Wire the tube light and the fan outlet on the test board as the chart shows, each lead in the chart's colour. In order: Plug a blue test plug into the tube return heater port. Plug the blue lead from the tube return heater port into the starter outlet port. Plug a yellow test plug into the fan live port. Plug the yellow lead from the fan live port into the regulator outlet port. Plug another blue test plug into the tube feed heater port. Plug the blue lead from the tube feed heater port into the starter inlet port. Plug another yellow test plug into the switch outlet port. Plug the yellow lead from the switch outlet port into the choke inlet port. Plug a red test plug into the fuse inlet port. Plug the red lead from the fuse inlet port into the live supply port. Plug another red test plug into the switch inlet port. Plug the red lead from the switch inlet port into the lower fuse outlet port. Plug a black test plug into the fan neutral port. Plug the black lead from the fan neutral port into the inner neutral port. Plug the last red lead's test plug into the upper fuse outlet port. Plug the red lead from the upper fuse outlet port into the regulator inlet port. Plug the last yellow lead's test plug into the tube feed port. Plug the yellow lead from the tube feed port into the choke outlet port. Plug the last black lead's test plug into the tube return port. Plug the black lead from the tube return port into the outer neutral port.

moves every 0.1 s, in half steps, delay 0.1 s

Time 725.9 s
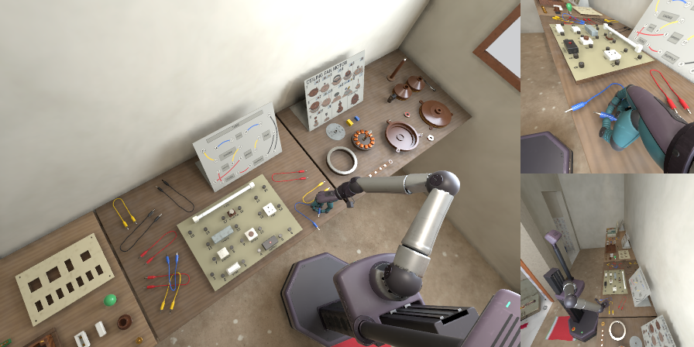C566 R596827345490589456402500522001t518534606i518557608m507544567r490542560l479540555e671710339

hold
hold
hold
hold
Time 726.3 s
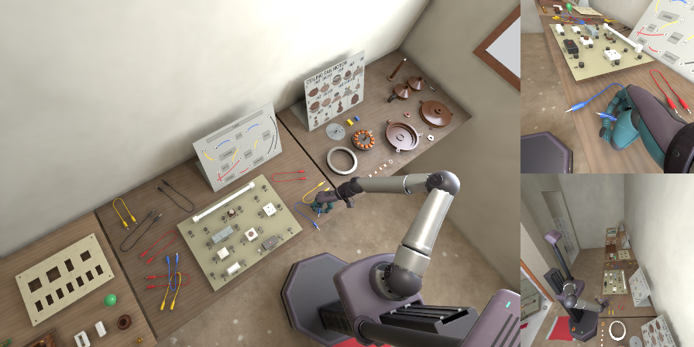C566 R596827345490589456402500522001t518534606i518557608m507544567r490542560l479540555e671710339

hold
hold
hold
hold
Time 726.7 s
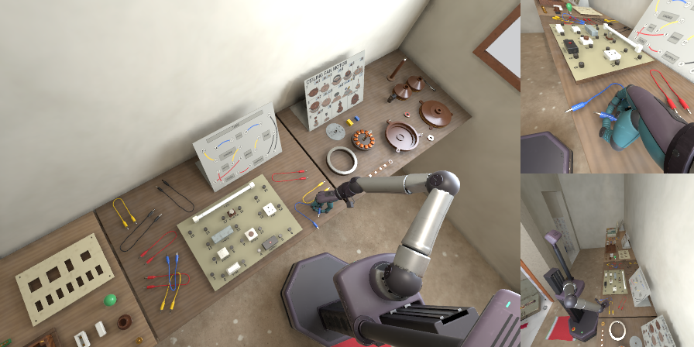C566 R596827345490589456402500522001t518534606i518557608m507544567r490542560l479540555e671710339

hold
hold
hold
hold
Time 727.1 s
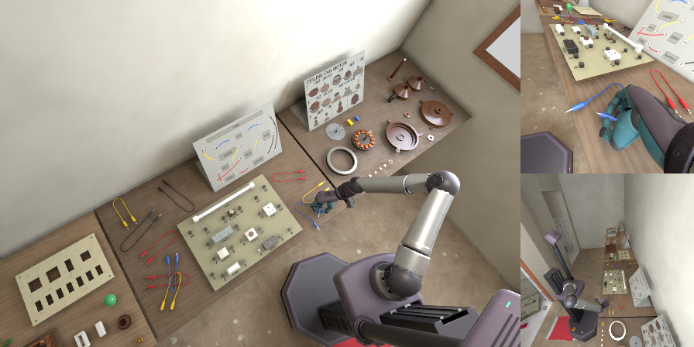C566 R596827345490589456402500522001t518534606i518557608m507544567r490542560l479540555e671710339

hold
hold
hold
hold
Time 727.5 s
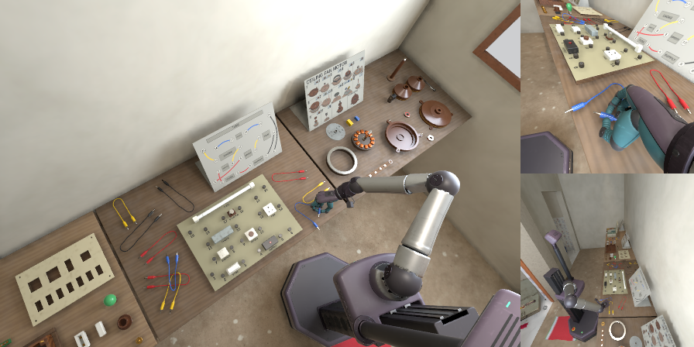C566 R596827345490589456402500522001t518534606i518557608m507544567r490542560l479540555e671710339

hold
hold
hold
hold
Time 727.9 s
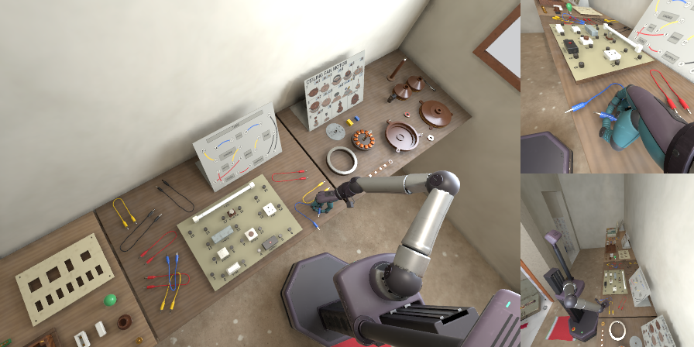C566 R596827345490589456402500522001t518534606i518557608m507544567r490542560l479540555e671710339

hold
hold
hold
Ri501496498
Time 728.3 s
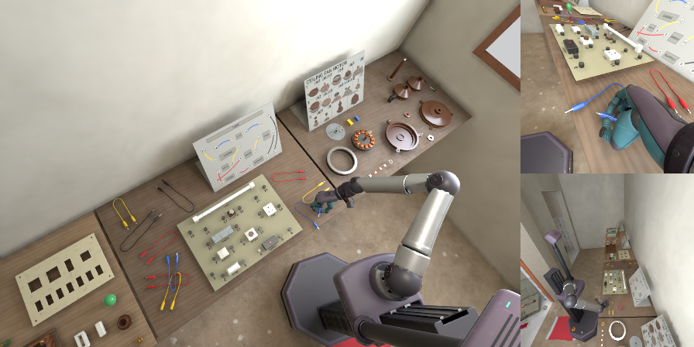C566 R596827345490589456402500522001t518534606i518557608m507544567r490542560l479540555e671710339

Rt501502500l500501499
Ri501495498m500500499r499500499
Rt501503499
Rr500500498l500500499
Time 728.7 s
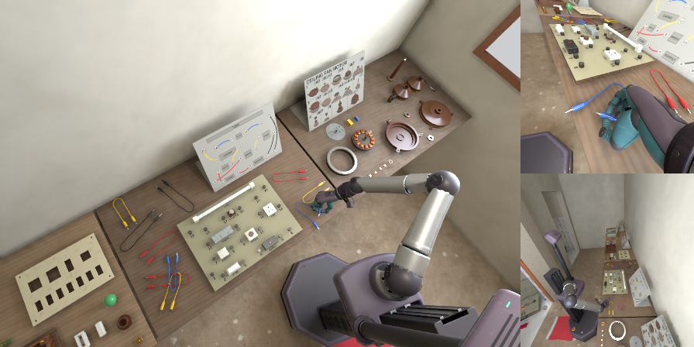C566 R596827345490589456402500522001t518534607i519556608m507544567r490542560l479541554e671710339

hold
hold
hold
hold
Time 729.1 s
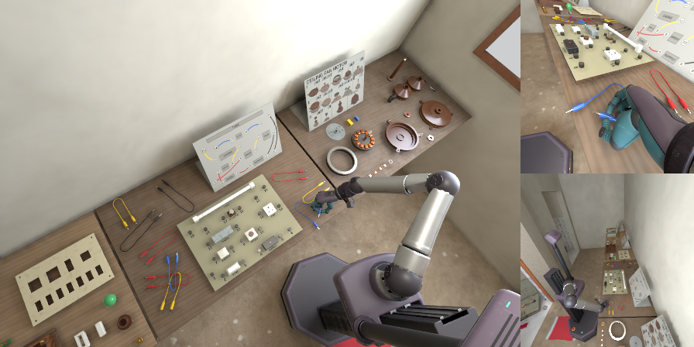C566 R596827345490589456402500522001t518534607i519555608m507544566r490542558l479541553e671710339

hold
hold
hold
hold
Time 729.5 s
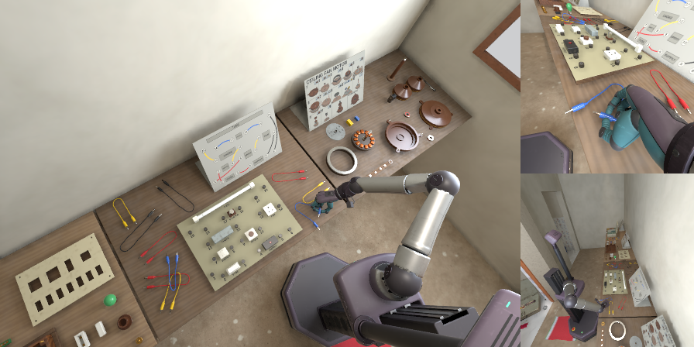C566 R596827345490589456402500522001t518534607i519555608m507544566r490542558l479541553e671710339

hold
hold
hold
hold
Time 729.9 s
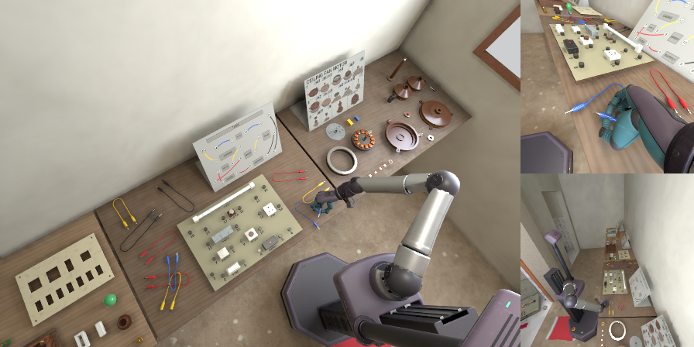C566 R596827345490589456402500522001t518534607i519555608m507544566r490542558l479541553e671710339

hold
hold
hold
hold
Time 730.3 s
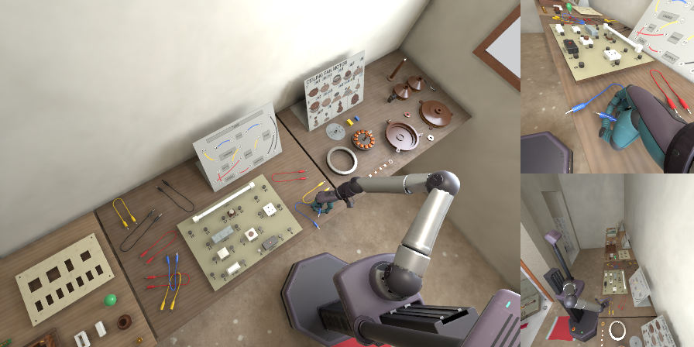C566 R596827345490589456402500522001t518534607i519555608m507544566r490542558l479541553e671710339

hold
hold
hold
Rt500504498i500497499m500500499
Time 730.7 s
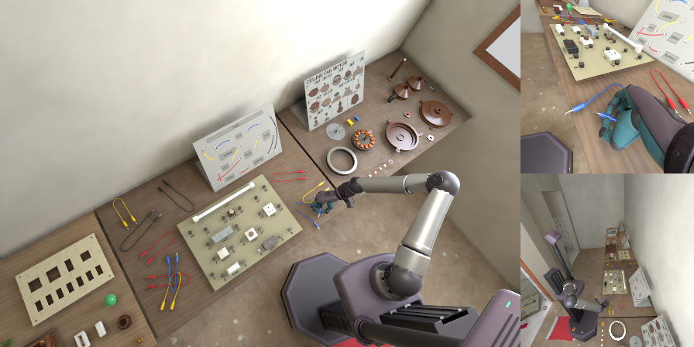C566 R596827345490589456402500522001t518534607i519555608m507544566r490542558l479541553e671710339

hold
hold
hold
hold
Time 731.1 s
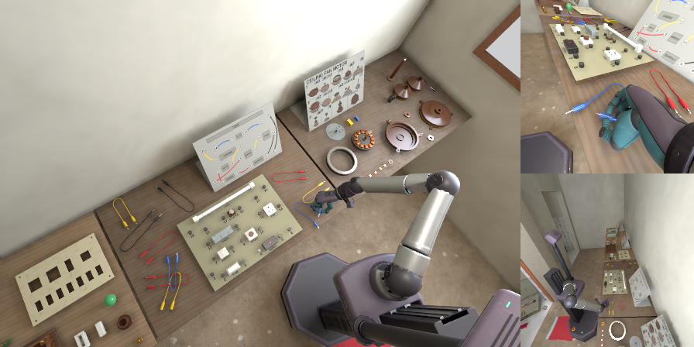C566 R596827345490589456402500522001t518534607i519556608m507544565r490542558l479541553e671710339

hold
hold
hold
hold
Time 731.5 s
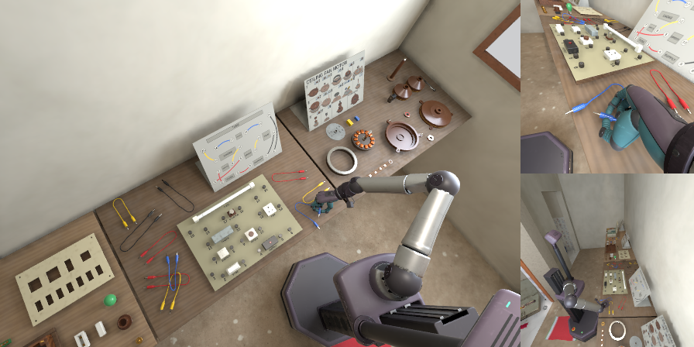C566 R596827345490589456402500522001t518534607i519556608m507544565r490542558l479541553e671710339

hold
hold
hold
hold
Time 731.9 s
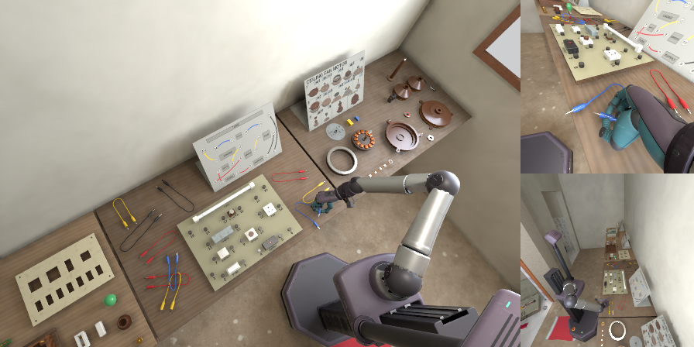C566 R596827345490589456402500522001t518534607i519556608m507544565r490542558l479541553e671710339

hold
hold
hold
hold
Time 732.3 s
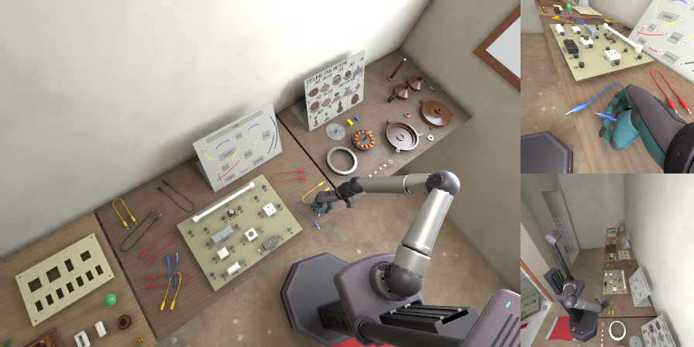C566 R596827345490589456402500522001t518534607i519556608m507544565r490542558l479541553e671710339

Rt501505498i501496498
Rt501507497i501495497m500500499r499501499l500501499
Rr499501498
Rt501508497i501494497m500501498l500501498
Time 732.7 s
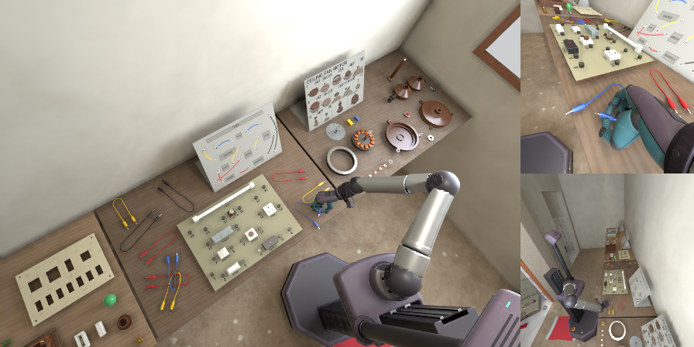C566 R596827345490589456402500522001t518534606i519556608m507544565r490542558l478541552e671710339

hold
hold
hold
hold
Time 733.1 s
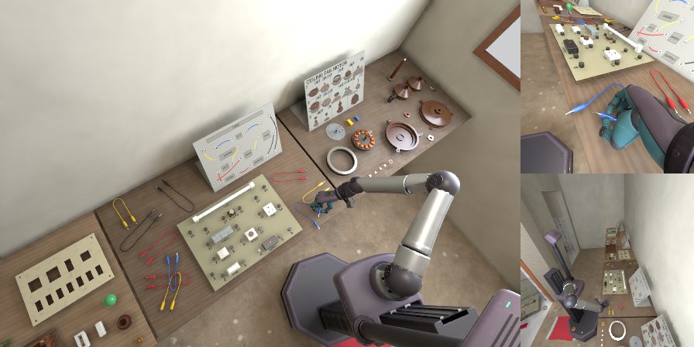C566 R596827345490589456402500522001t518535607i519556608m507545563r489543556l478542551e671710339

hold
hold
hold
hold
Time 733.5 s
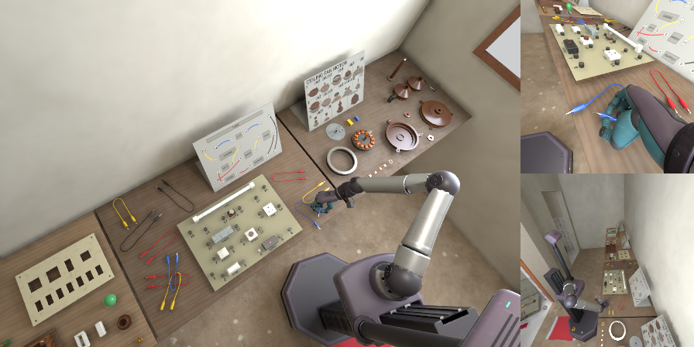C566 R596827345490589456402500522001t518535607i519556608m507545563r489543556l478542551e671710339

hold
R497492499502498499500
R492482501504498500500
R486466502508496499500
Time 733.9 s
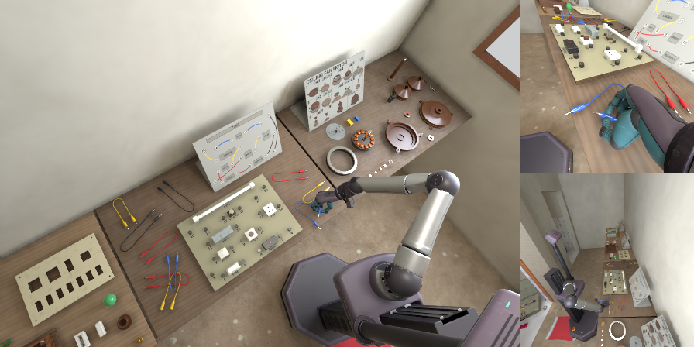C566 R595826345490589456402500522001t518535607i519556608m507545563r489543556l478542551e671709338

R482456503512494497500
R481448502514492496500
R479446502514490498500
R477446503514490498500
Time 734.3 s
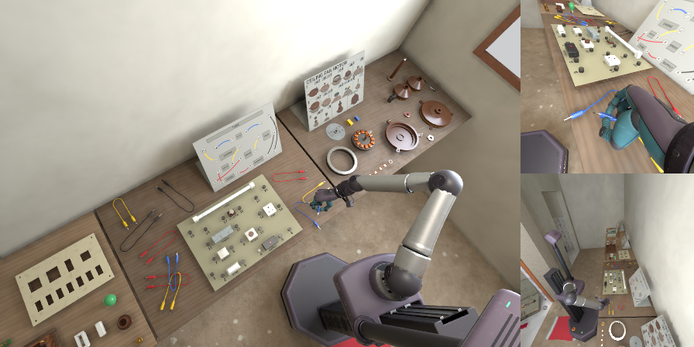C566 R593820346493592462402500518001t518535607i519556608m507545563r489543556l478542551e668702335

R477446503516490497500
R476446504519490498500
R474446505521490498500
R476448506521488498500
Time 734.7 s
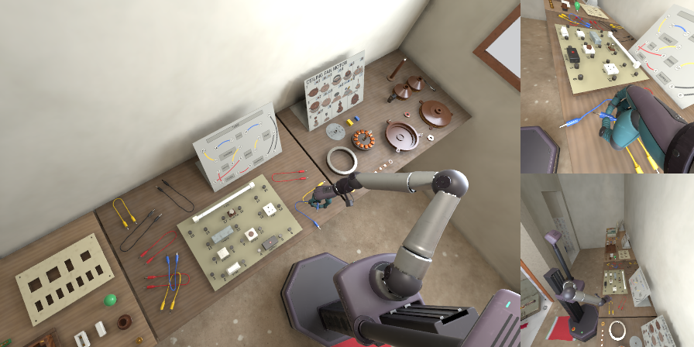C566 R589811348496596471401500513001t518535607i519556608m507545563r489543556l478542551e664693331

R476450506523488499500
R477450508523486499500
R477450508526486500500
R478450509526486500500
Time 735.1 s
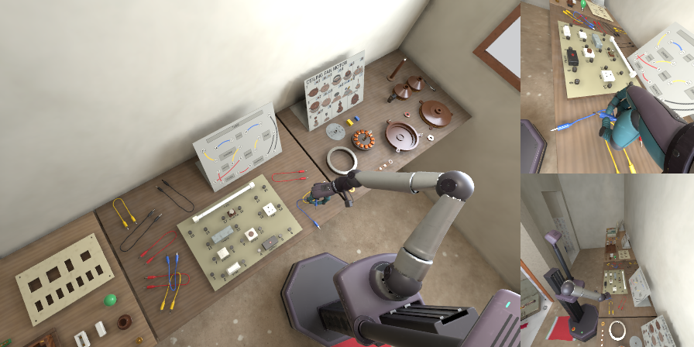C566 R585803349499599483400500505001t518535607i519556608m507545563r489543556l478542551e661686326

R478454509526486500500
R478456509524486501500
R477456508524486501500
R480458509525486502500
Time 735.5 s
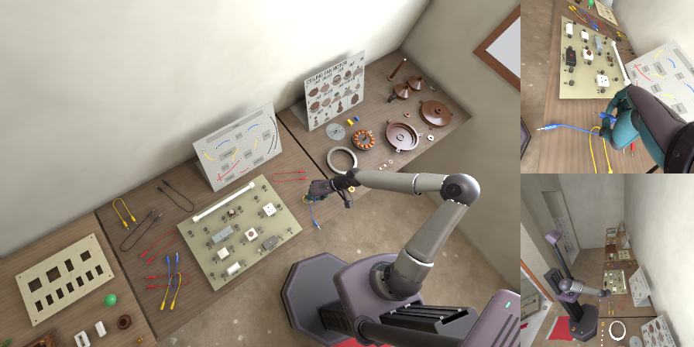C566 R581795352500600498400500497001t518535607i519556608m507545563r489543556l478542551e659680322

R480460509525488502500
R482462510525488502500
R482464510525488502500
R485466511526486504500
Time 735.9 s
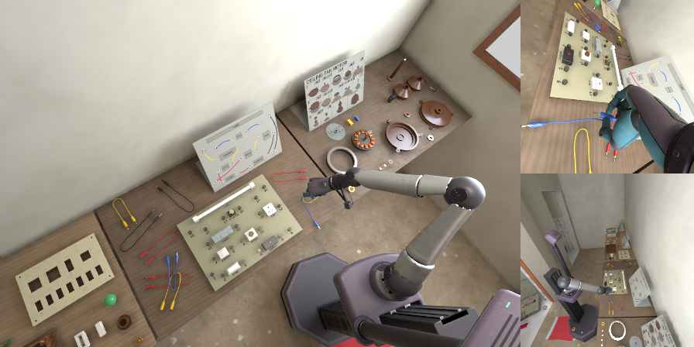C566 R577789354499599512401500490001t518535607i519556608m507545563r489543556l478542551e659677318

R484468509526486504500
R485468511526486504500
R484470509526486504500
R485472511527486506500
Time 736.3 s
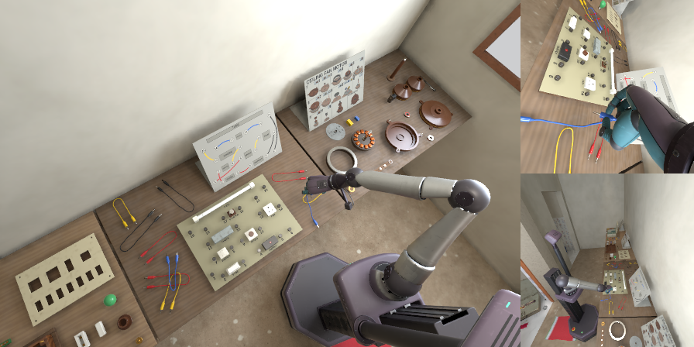C566 R574783357495596526402500482001t518535607i519556608m507545563r489543556l478542551e660675315

R487476510527488506500
R487476510525488507500
R488478512525488507500
R488480512525486507500
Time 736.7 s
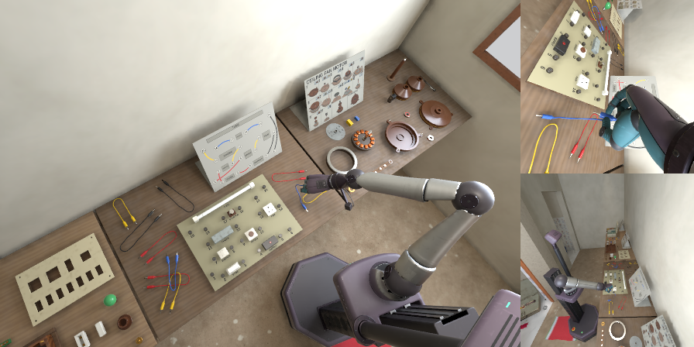C566 R572779359490591539403500475001t518535607i519556608m507545563r489543556l478542551e663676314

R489480511525486509500
R490482513525486509500
R491482510524488509500
R491486510521488508500
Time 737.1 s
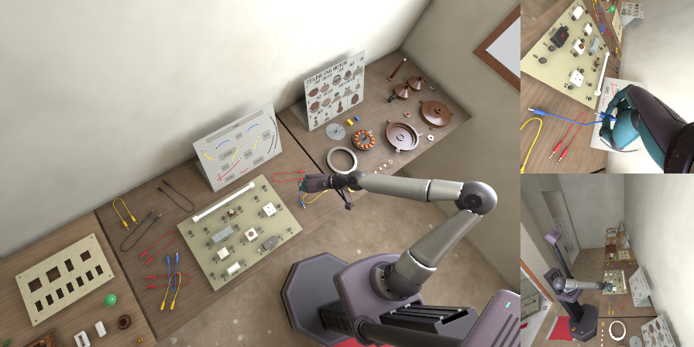C566 R569776362482584551406500467001t518535607i519556608m507545563r489543556l478542551e668679316

R493490509518490507500
R495492509516492506500
R496494506511494504500
hold
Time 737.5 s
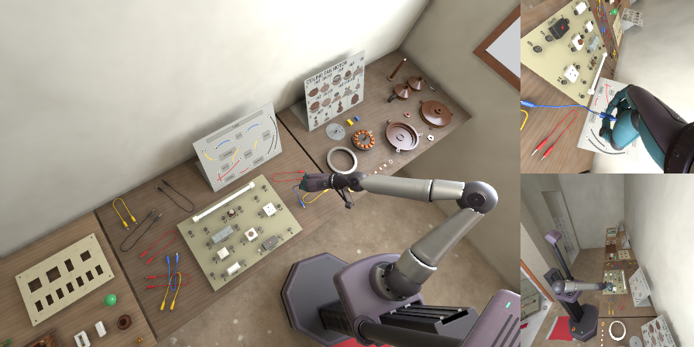C566 R568774364476578557407500462001t518535607i519556608m507545563r489543556l478542551e671682317

R500498500503498501500
hold
hold
hold
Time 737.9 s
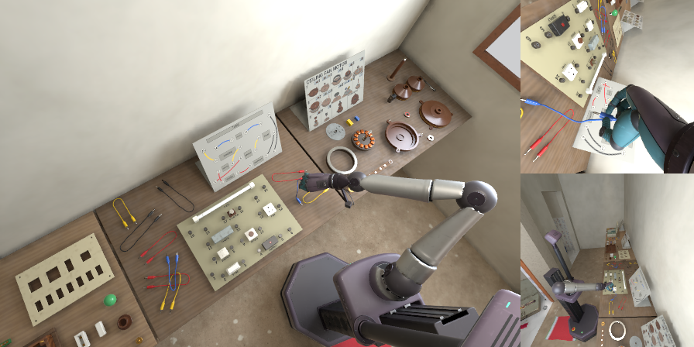C566 R568774364475577559408500461001t518535607i519556608m507545563r489543556l478542551e672683318

hold
hold
hold
hold
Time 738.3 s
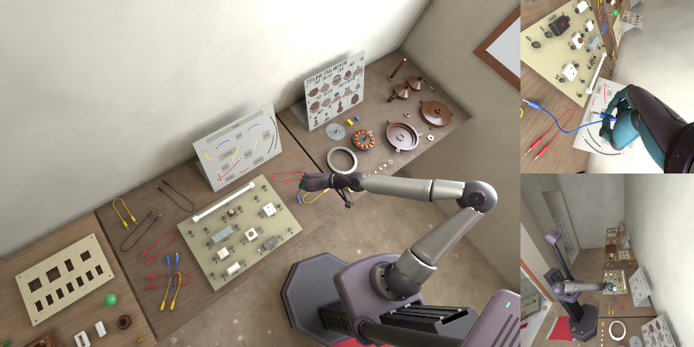C566 R568774364475577559408500461001t518535607i519556608m507545563r489543556l478542551e672683318

hold
hold
hold
hold
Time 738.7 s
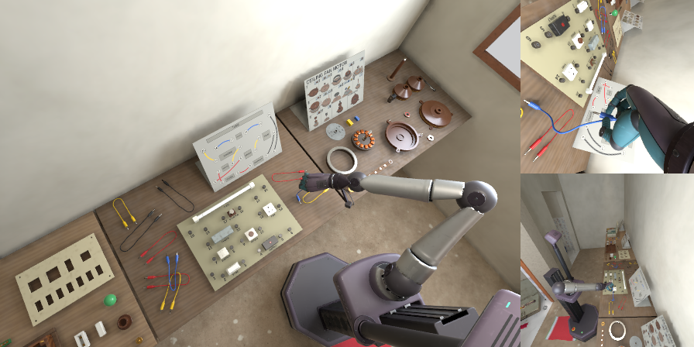C566 R568774364475577559408500461001t518535607i519556608m507545563r489543556l478542551e672683318

hold
hold
hold
hold
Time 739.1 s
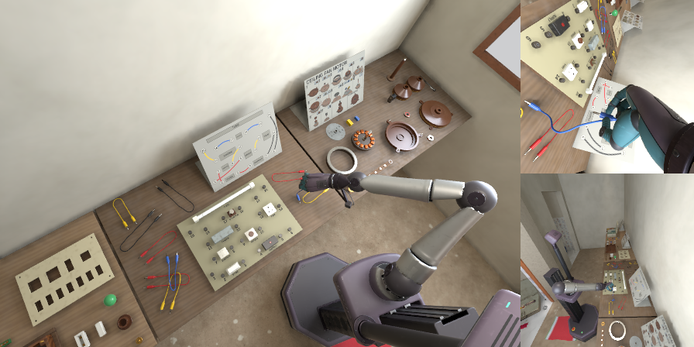C566 R568774364475577559408500461001t518535607i519556608m507545563r489543556l478542551e672683318

hold
hold
R489500496503498501500
R478502494506494504500
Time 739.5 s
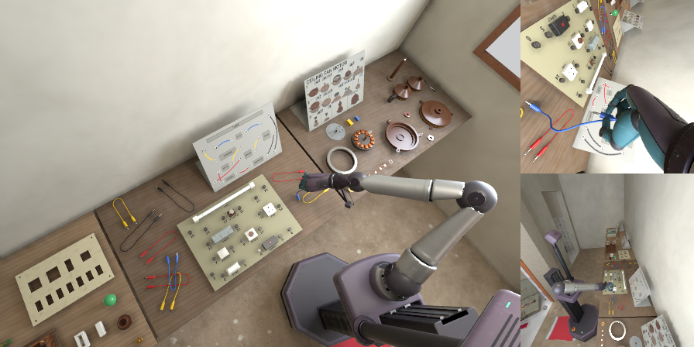C566 R568774364475577559408500461001t518535607i519556608m507545563r489543556l478542551e672683318

R463508494512490508500
R453512496515486509500
R444518496515484511500
R441520495516484513500
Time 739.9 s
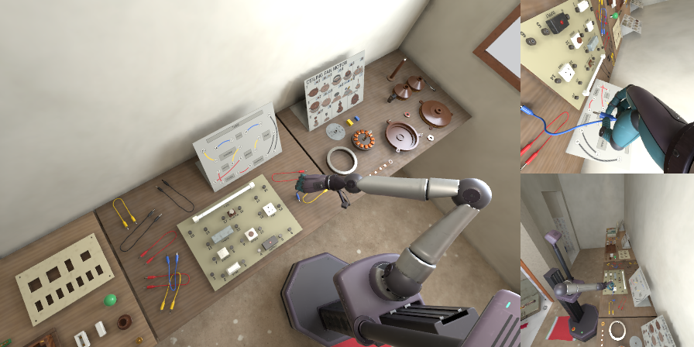C566 R562775364470573562410499456001t518535607i519556608m507545563r489543556l478542551e672687323

R440522493516484513500
R442524492516486513500
R443526494516486513500
R445530493514486513500
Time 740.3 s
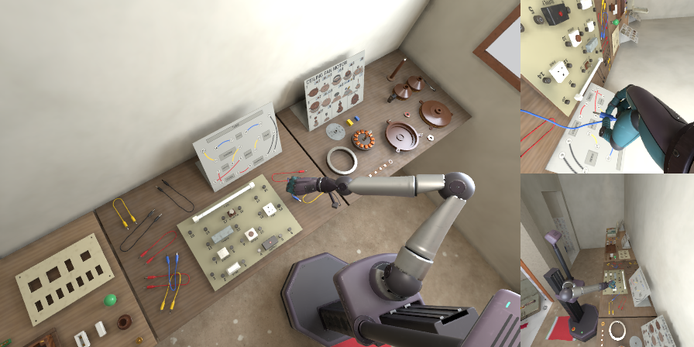C566 R551779364458563565415498448001t518535607i519556608m507545563r489543556l478542551e669700334

R445532493514486512500
R448534496514486512500
R450534495511488511500
R453536496511488511500
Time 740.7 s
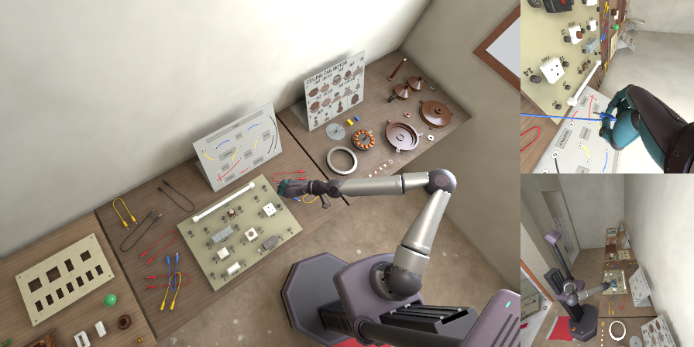C566 R541784363449555566420497441001t518535607i519556608m507545563r489543556l478542551e666714342

R452536494508490509500e482592534
R452540494508490509500
R454542494508492508500
R456544495505494507500
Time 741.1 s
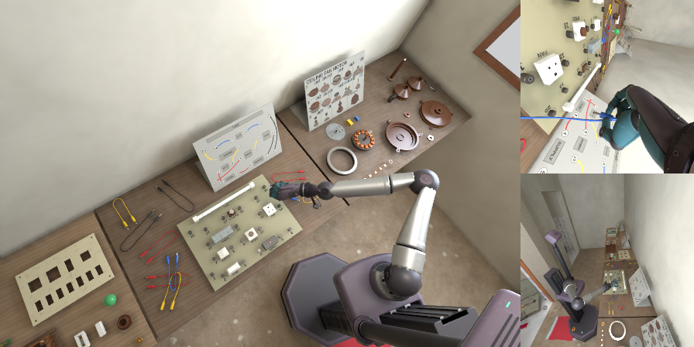C566 R533790363442549565423495436001t518535607i519556608m507545563r489543556l478542551e663729347

R458546494504496505500
R458546494504496505500
R458550494
R461550495
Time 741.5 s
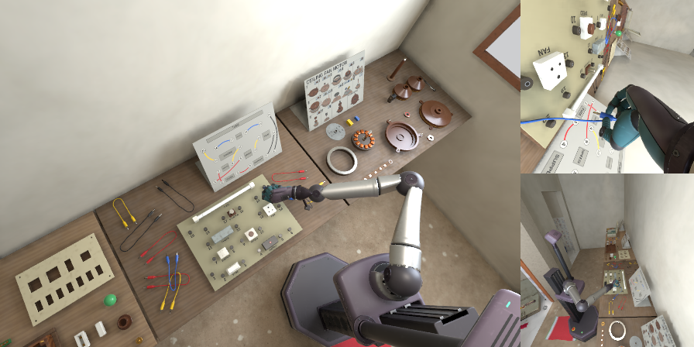C566 R525798362439545565425495434000t518535607i519556608m507545563r489543556l478542551e657740350

R465554495
R470552496
R476550495
R480542493
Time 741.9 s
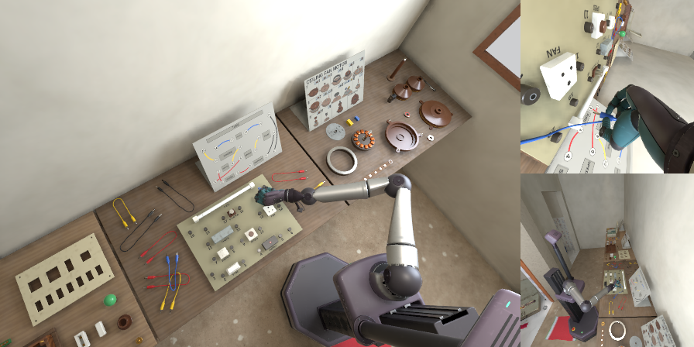C566 R519807362439545565426495433000t518535607i519556608m507545563r489543556l478542551e651749351

R487534495
R491524495
R497514497
hold
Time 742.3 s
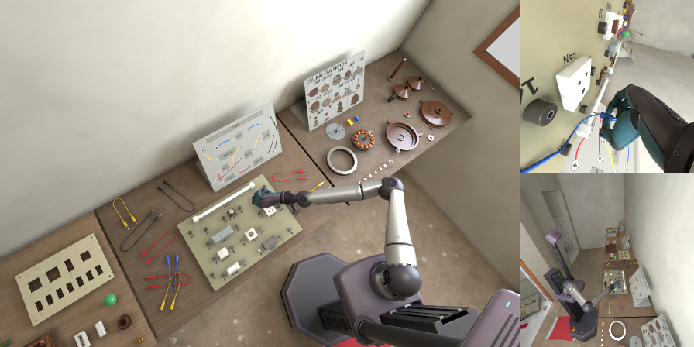C566 R517812361439545565426495433000t518535607i519556608m507545563r489543556l478542551e650754350

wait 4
R504498498
hold
hold
hold
R502498499
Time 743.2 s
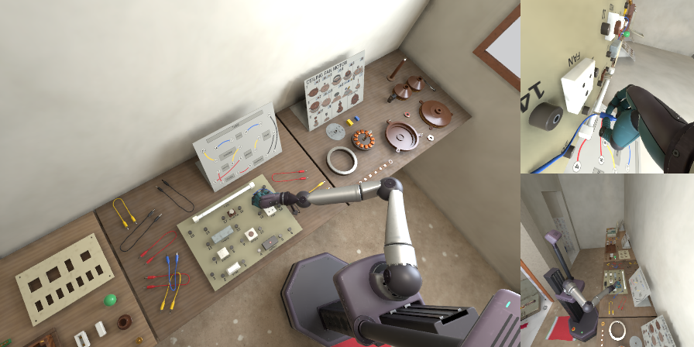C566 R517813361439545565426495433000t518535607i519556608m507545563r489543556l478542551e649755350

R504502500
R507504501
R505508502
R504508500
R502508499
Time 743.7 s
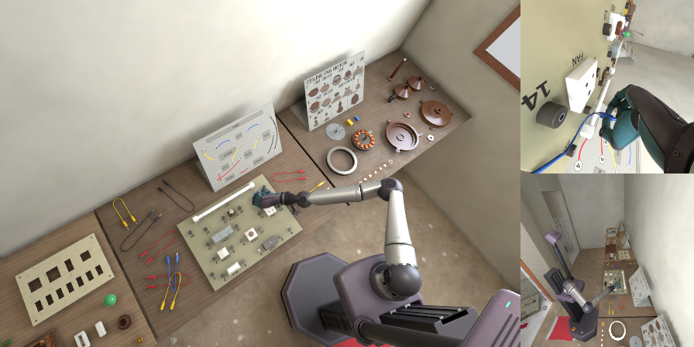C566 R517814361439545565426495433000t518535607i519556608m507545563r489543556l478542551e650756350

R502506499
R502504499
R502504499
R502504499
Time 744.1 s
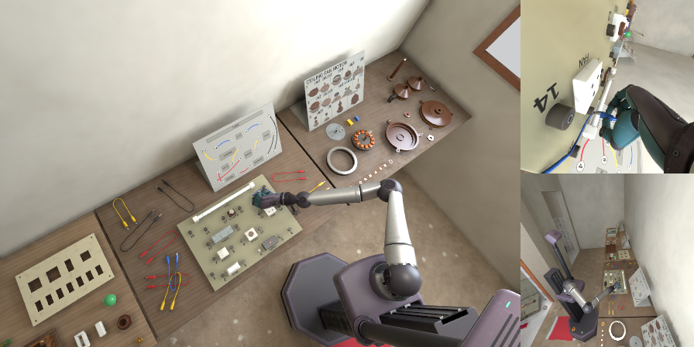C566 R517816361439545565426495433000t518535607i519556608m507545563r489543556l478542551e650757350

R502506499
R502506499
R502508499
R502508499t500507496i501492496
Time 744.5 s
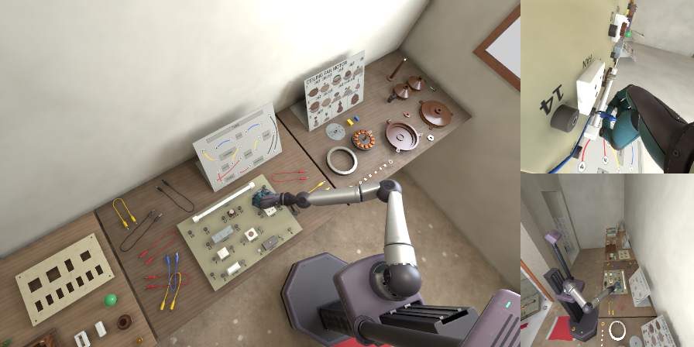C566 R517817361439545565426495433000t518535607i519556608m507545563r489543556l478542551e650759350

R502508499t501509495i502491495
R502508499t501510495i502489494
R502508499t501511494i502488493
R502508499t502513493i503487492
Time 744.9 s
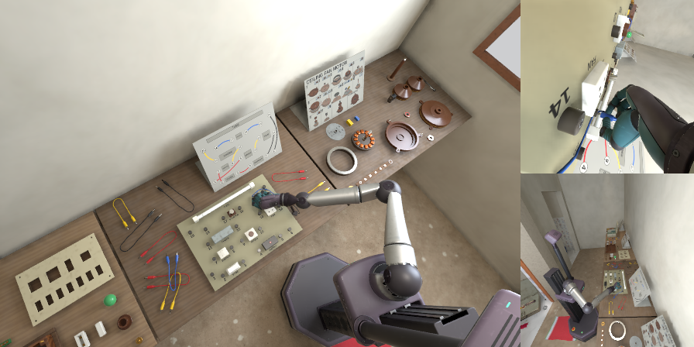C566 R517818361439545565426495433000t517535606i518556608m507545563r489543556l478542551e650760349

R502508499t502514492i503485491
R504498500i500485490
R502494499
hold
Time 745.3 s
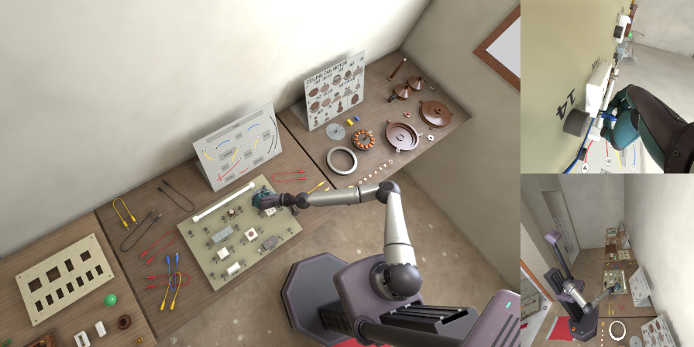C566 R517818361439545565426495433000t516536606i518556609m507545563r489543556l478542551e650760349

hold
hold
hold
R504496498
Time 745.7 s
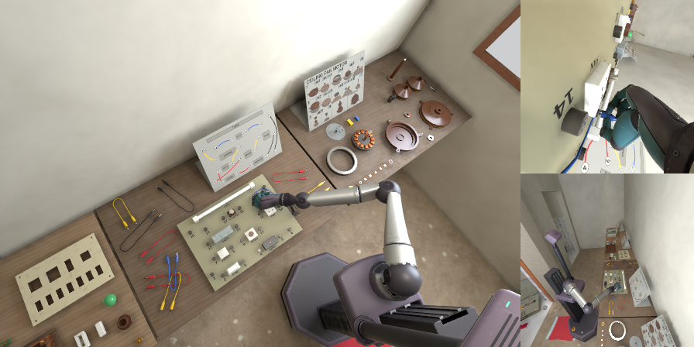C566 R517818361439545565426495433000t517536606i518556609m507545563r489543556l478542551e650760349

R504498498
R504500498
R502502499
R502504499t502513493i503486492r500501499
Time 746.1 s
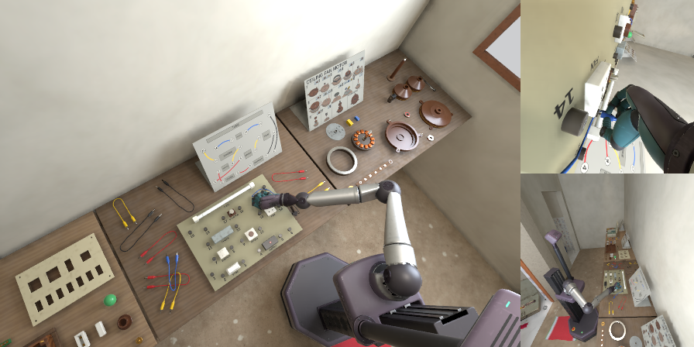C566 R517818361439545565426495433000t517536606i518556609m507545563r489543556l478542551e650760349

R502506499t501509496i502490495m500500499
R502508499t502509495i502489494
R502508499t502511494i502488493
R502508499t503512494i503487492
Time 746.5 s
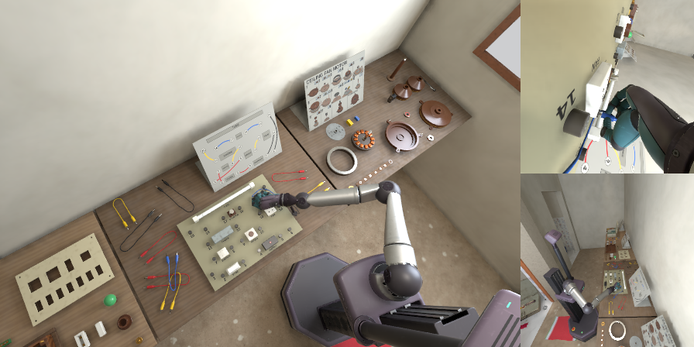C566 R517819361439545565426495433000t516536606i519556609m507545562r490543556l478542551e650761349

R503508501t503514493i502485491
Rt503514492i499484489
hold
hold
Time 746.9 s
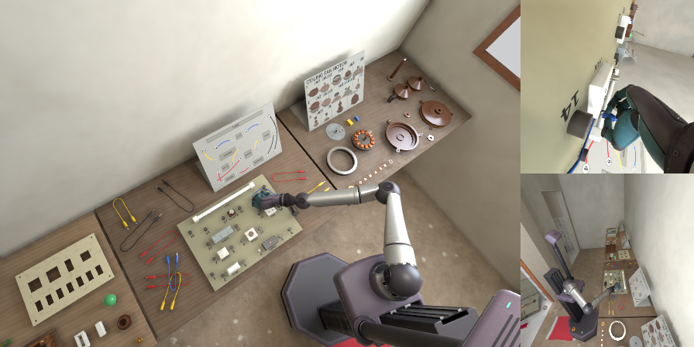C566 R517819361438545565426495433000t515536606i519556609m507545562r490543556l478542551e650762349

hold
Rt505518490i503481487m500500501
Rt505518489i503480486
Rt505519489
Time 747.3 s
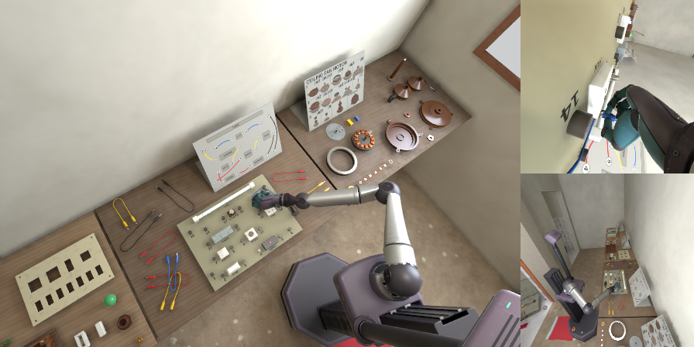C566 R517819361439545565426495433000t515536606i519556609m507545563r490543556l478542551e650762349

hold
hold
hold
hold
